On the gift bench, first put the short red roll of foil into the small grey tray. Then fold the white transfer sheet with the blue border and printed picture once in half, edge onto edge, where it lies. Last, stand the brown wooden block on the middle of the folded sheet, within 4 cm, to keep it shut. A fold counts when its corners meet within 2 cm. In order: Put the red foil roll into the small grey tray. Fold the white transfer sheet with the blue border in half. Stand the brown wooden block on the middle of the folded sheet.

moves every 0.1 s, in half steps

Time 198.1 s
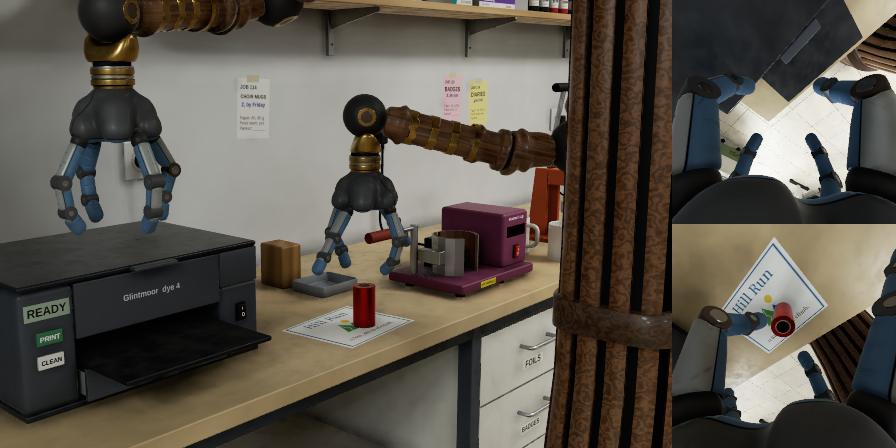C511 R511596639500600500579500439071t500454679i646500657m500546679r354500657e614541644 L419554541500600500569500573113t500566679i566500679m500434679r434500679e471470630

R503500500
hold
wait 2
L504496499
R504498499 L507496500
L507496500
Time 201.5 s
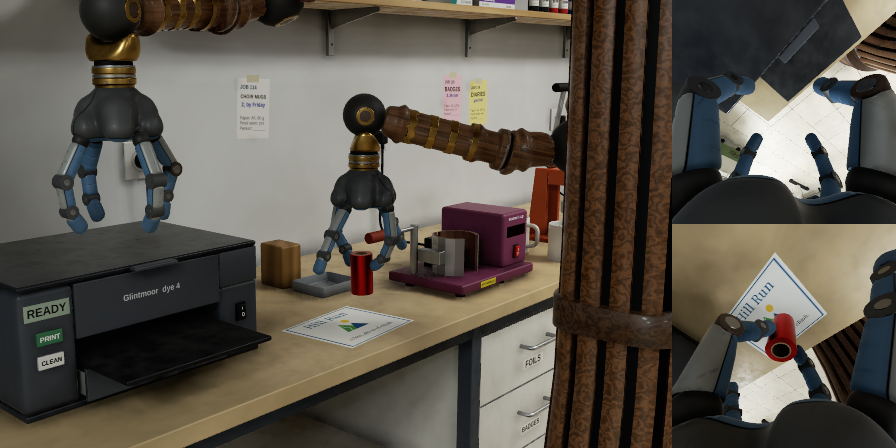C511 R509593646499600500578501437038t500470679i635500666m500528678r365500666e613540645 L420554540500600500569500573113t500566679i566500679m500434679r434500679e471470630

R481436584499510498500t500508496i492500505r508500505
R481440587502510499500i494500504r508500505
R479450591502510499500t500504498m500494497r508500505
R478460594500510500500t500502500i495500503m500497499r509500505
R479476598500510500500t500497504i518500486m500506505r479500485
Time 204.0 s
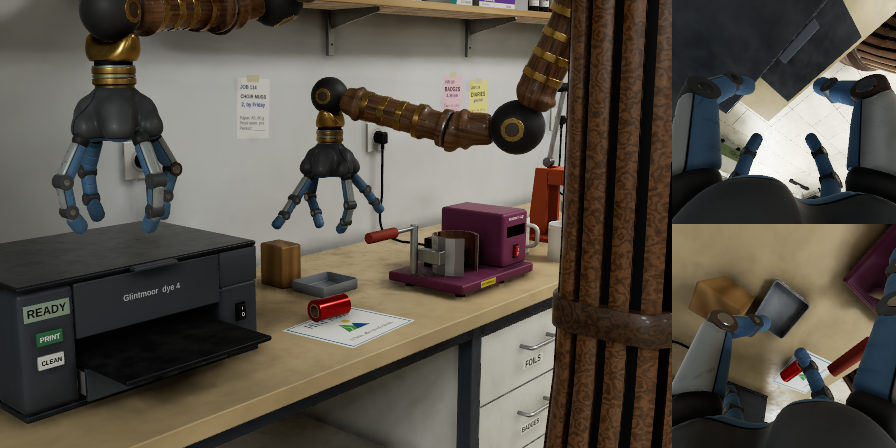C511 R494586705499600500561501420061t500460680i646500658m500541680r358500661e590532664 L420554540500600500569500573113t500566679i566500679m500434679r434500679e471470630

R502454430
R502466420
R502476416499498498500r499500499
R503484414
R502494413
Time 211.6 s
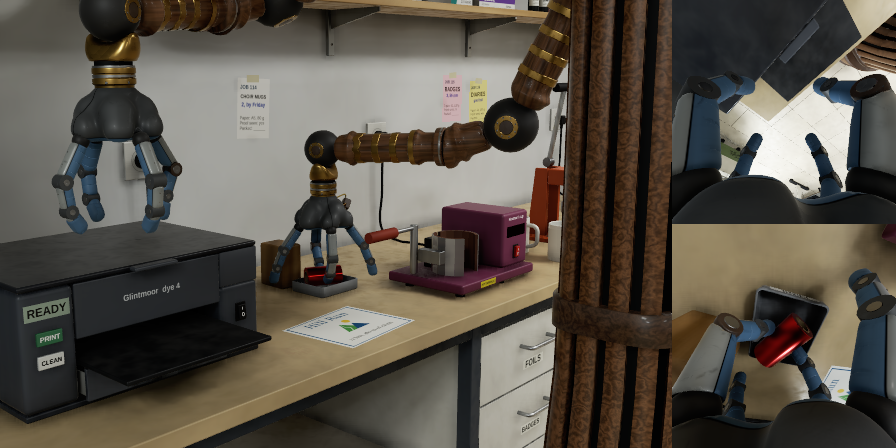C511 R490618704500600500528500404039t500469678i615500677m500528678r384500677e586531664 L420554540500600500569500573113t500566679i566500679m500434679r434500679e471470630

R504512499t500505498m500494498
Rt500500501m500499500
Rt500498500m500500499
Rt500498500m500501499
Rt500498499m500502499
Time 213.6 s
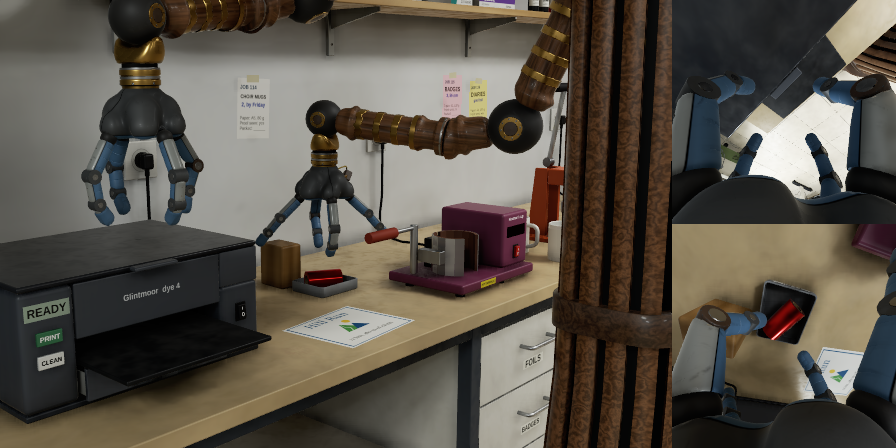C511 R490597704499600500528501404073t500453678i646500657m500546678r354500658e588532664 L425554562500600500572500570113t500566679i566500679m500434679r434500679e487467644

R507396478499506498500 L530504601500506500500e577482553
R508410460499514498500 L529502600500504500500
R513434439499526498500 L529502600502504499500
R517466420499532498500 L529504600502506499500
R519500406499532498500 L529506600500506500500e575482533
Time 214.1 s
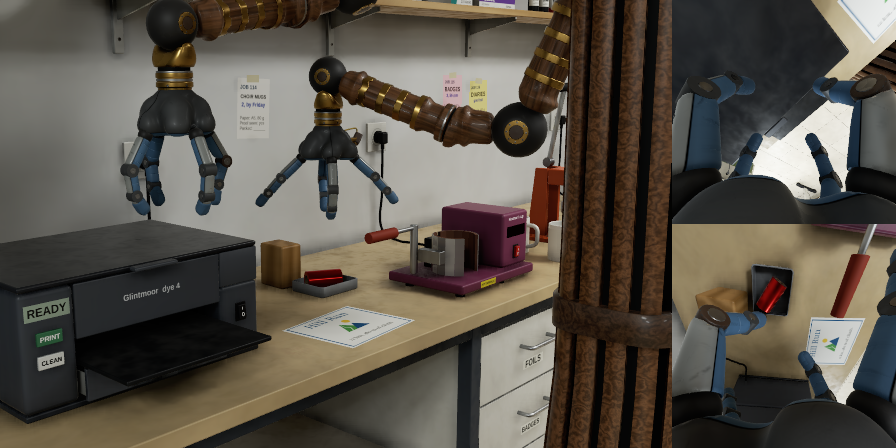C511 R493577691499600500511501401074t500453678i646500657m500547678r354500658e590534659 L433556590500600500575500566113t500566679i566500679m500434679r434500679e509463657

R519524408499532498500 L530506601500506500500e571480528
R519536420499534498500 L530506601503506500500e568482523
R517544427499536498500 L529508600503506500500e564484518
R516550425498536501500 L527512601500506500500e562486515
R515556421498534501500 L527512601500506500500e558486513
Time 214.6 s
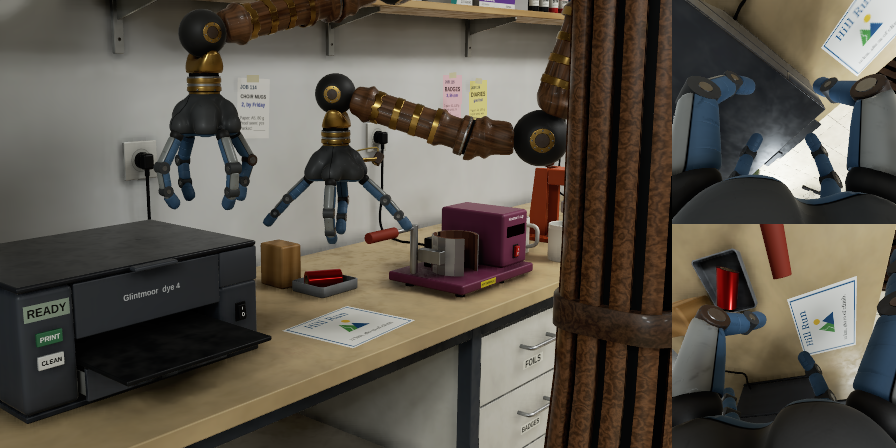C511 R497587669500600500477500403074t500453678i646500657m500547678r354500658e599537651 L440559618500600500578500562113t500566679i566500679m500434679r434500679e529458663

R517562417500534500500 L529512600
R517564417500534500500 L528514598502504499500
R518564418498532501500 L528516598502506499500
R516558425498530501500 L528516598501506502500e538496502
R514550436498528501500 L528518598501506502500e533496501
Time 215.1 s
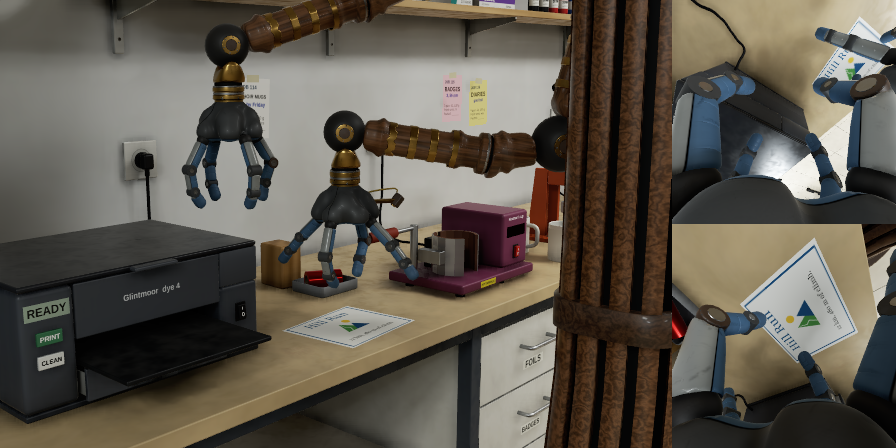C511 R501603649500600500450500413074t500453678i646500657m500547678r354500658e606539645 L447563643500600500581500559113t500566679i566500679m500434679r434500679e544456665

R510538456498522501500 L528520598502506499500e524500500
R506526474498512501500 L528522598500506500500e519504499
R502520486 L527522596501506502500
R502520489500500500500 L527522596503506500500
R503520490 L527524596
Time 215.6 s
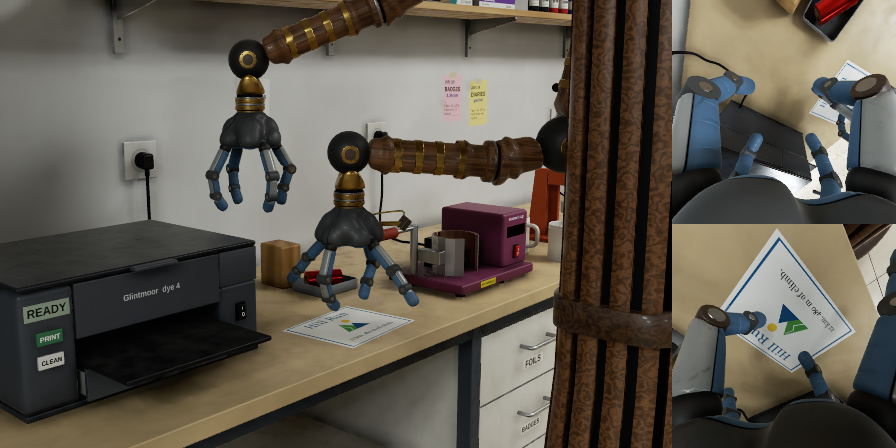C511 R503613639500600500438500421074t500453678i646500657m500547678r354500658e607539644 L455570674500600499584500554113t500566679i566500679m500434679r434500679e550457665

R503518493 L528524595503504500500e496512498
R502516496 L527524594501506502500e493512497
R502514496 L527524596501506502500e483516497
R500514497 L527524596503506500500
R500514497 L527524596503506500500
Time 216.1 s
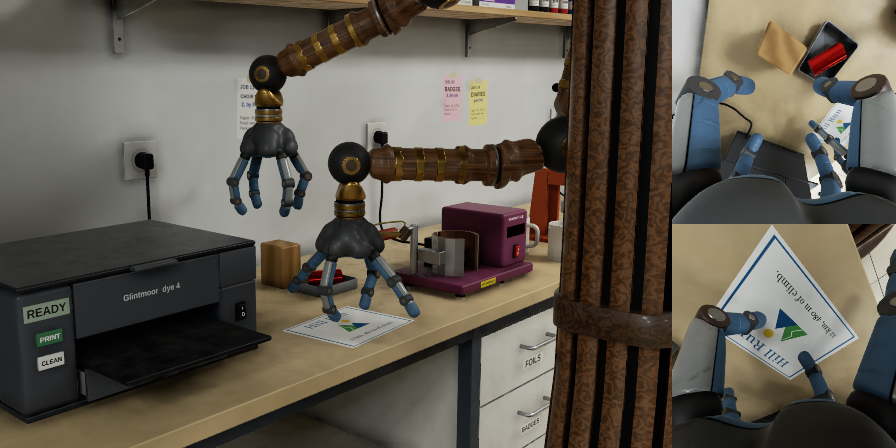C511 R503618639500600500439500421074t500453678i646500657m500547678r354500658e607539644 L461576698500600499586501550113t500566679i566500679m500434679r434500679e549461664

R502514499 L524530586503506500500
R502514499 L519540572
R500514497 L513544547
R500512497 L505538518e464524491
R500508497 L503526500e475514496
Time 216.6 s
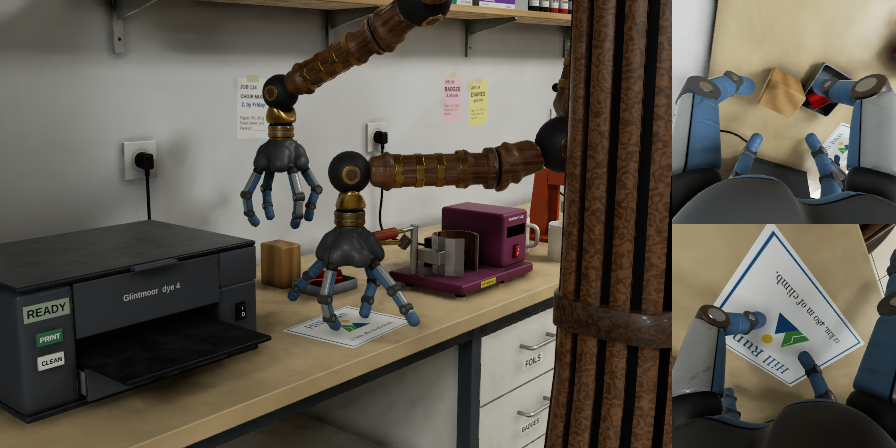C511 R503622639500600500439500421074t500453678i646500657m500547678r354500658e607539644 L466586718500600499588501547113t500566679i566500679m500434679r434500679e540469661

L501512494
R502502499m500501501 L499502496502502499500
Rt500502500i499500501m500498500r501500501
Rt500504499i496500504m500494499r507500506
Rt500507498i493500506m500489497 L499504498
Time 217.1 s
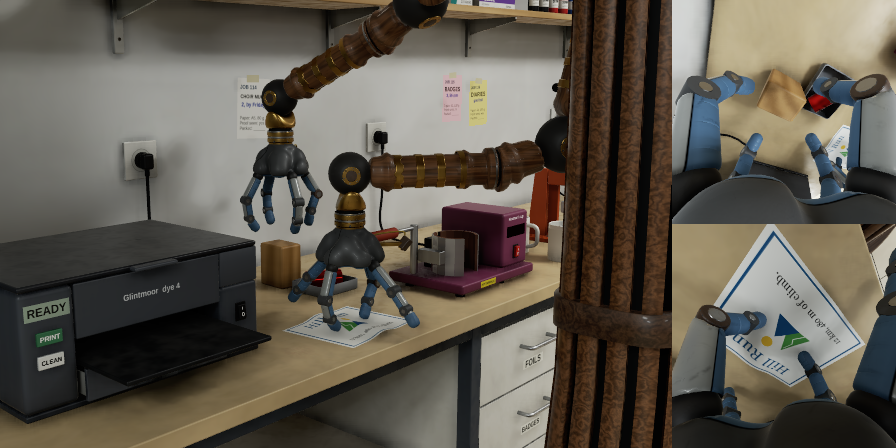C511 R503622639500600500439500421071t500454678i645500658m500545678r356500659e607539644 L466589718500600500588500547113t500566679i566500679m500434679r434500679e539470661

Rt500509497i492500506m500487496r508500506 L495514496
R500502497t500508498i492500506m500489497r508500506 L494528495501502502500
Rt500506499i492500506m500492498r508500506 L494542495
Rt500495503i509500493m500507504r490500492 L497552495
Rt500498504m500504505 L498554497
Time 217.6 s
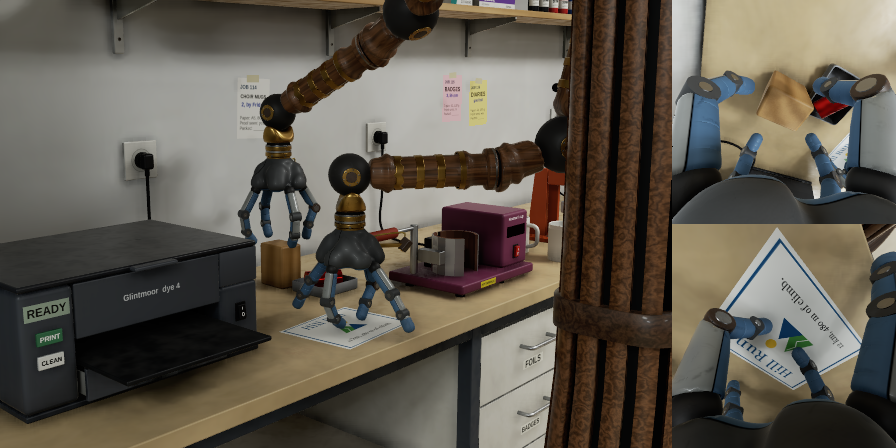C511 R503623639500600500439500421049t500464676i636500665m500532675r364500666e607539644 L465599718500600500589500546113t500566679i566500679m500434679r434500679e533477657

Rt500499503 L500546497
R502504499t500501502m500499502 L500532497
Rt500504501m500497501 L500518497
Rm500496500 L502506499
Rt500505500m500495500
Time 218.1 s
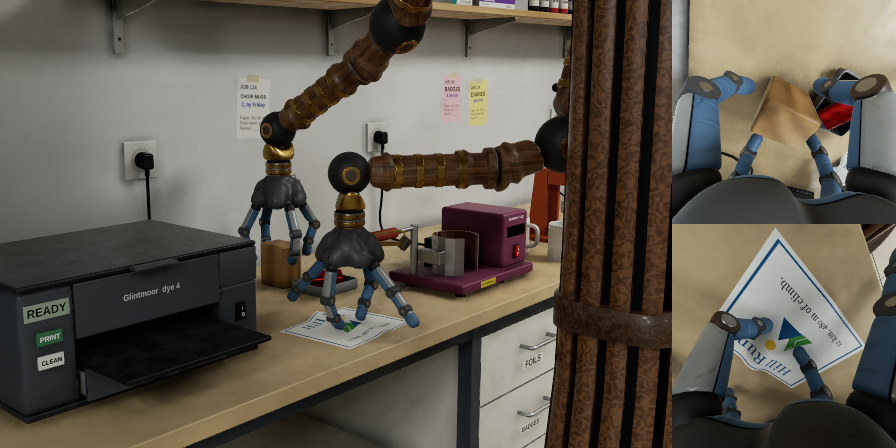C511 R503622639500600500439500421047t500466679i646500658m500533679r354500658e607539644 L465607718500600500589500546113t500566679i566500679m500434679r434500679e527482653

Rt500501500m500495500
Rm500495500 Lt500495500i495500500m500505500r505500500
Rm500496500
Rm500496500 Lt500495500i495500500m500505500r505500500
Rm500496500 Lt500495500i495500500m500505500r505500500
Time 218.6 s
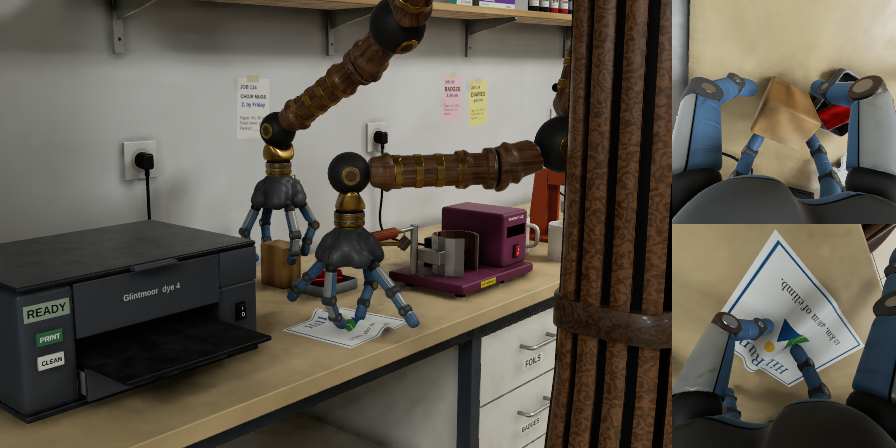C511 R503622639500600500439500421040t500467679i646500658m500526678r354500657e607539644 L465607718500600500589500546104t500562679i562500679m500438679r438500679e528482653

Rm500496500 Lt500495500i495500500m500506500r505500500
Rm500496500 Lt500495500i494500500m500506500r506500500
Rm500496500 Lt500495500i494500500m500506500r506500500
Rm500496500 Lt500495500i494500500m500506500r506500500
Rm500496500 Lt500495500i494500500m500506500r506500500
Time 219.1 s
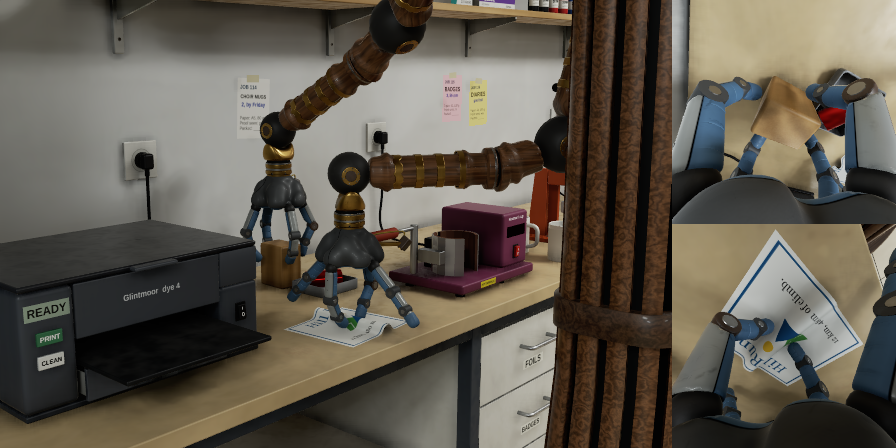C511 R503622639500600501439500421035t500467679i646500658m500521678r354500657e607539644 L465607718500600500589500546089t500554679i554500679m500446679r446500679e528482653

Rm500496500 Lt500495500i494500500m500506500r506500500
Rm500496500 Lt500495500i494500500m500506500r501500500
Rm500496500 Lt500495500i499500500m500506500
Rm500496500 Lt500495500m500506500
Rm500496500 Lt500495500m500506500
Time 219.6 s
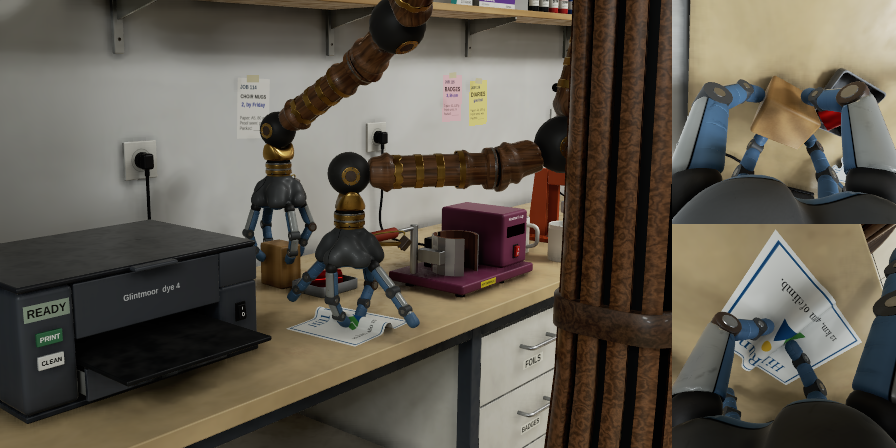C511 R503622639500600501439501421028t500467679i646500658m500515678r354500657e606539644 L465607718500600500589500546070t500545679i550500680m500456679r448500680e528482653

Rm500496500 Lt500495500m500506500
Rm500496500 Lt500495500m500506500
Rm500496500 Lt500495500m500506500
Rm500496500 Lt500497499i494500498m500505498r506500498
Rm500496500 Lt500491496i483500495m500515494r517500495
